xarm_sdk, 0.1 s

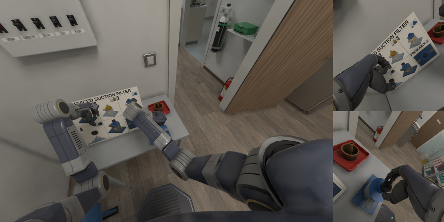R 494 -62 147, 0 0 -100, 26 -97 0, 32, tips 13 21 124, 24 70 125, 5 68 125, -10 43 56, -22 42 51. L 523 250 266, 0 0 -100, -100 0 0, 44, tips 15 -18 124, 23 -76 125, 6 -77 125, -10 -41 66, -21 -39 59. Base. Camera 108 -17 749, 61 -16 -78, -25 -97 0
right.set_servo_cartesian([493.6, -62.5, 147.0, -179.9, -0.1, 15.0])
right.set_gripper_position(287)
right.move_thumb(13.5, 21.4, 124.2)
right.move_index(24.0, 69.6, 125.1)
right.move_middle(5.2, 68.1, 125.3)
right.move_ring(-10.0, 43.0, 56.2)
right.move_little(-21.7, 41.6, 50.8)
left.set_servo_cartesian([522.7, 250.1, 266.0, -180.0, -0.2, -90.2])
left.set_gripper_position(388)
left.move_thumb(14.5, -17.5, 124.2)
left.move_index(23.5, -76.2, 125.2)
left.move_middle(6.4, -76.6, 125.4)
left.move_ring(-9.9, -40.6, 65.7)
left.move_little(-21.0, -39.3, 59.3)
base.move(0.0, 0.0, 0.0)

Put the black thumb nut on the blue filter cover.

right.set_servo_cartesian([492.4, -62.1, 147.4, -179.9, 0.0, 40.0])
right.set_gripper_position(359)
right.move_thumb(14.5, 18.4, 124.2)
right.move_index(24.0, 74.6, 125.1)
right.move_middle(5.2, 75.1, 125.3)
right.move_ring(-10.0, 41.0, 59.2)
right.move_little(-21.7, 40.6, 54.7)
left.set_servo_cartesian([522.3, 249.9, 266.1, -179.9, -0.1, -90.2])
left.move_thumb(14.6, -17.5, 124.2)
left.move_index(24.0, -76.2, 125.2)
left.move_middle(6.4, -77.1, 125.0)
left.move_little(-21.5, -39.4, 58.8)
base.move(0.1, -0.1, 0.0)
